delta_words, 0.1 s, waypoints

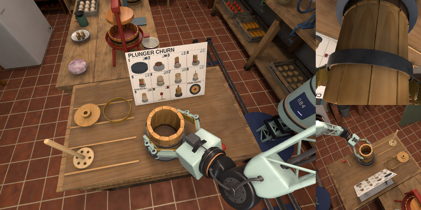R 11 576 242, -55 50 67, -78 0 -63, 167. Camera 1593, -2 86 51, 100 2 0

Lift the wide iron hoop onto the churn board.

R up 17 ccw 1 close 10
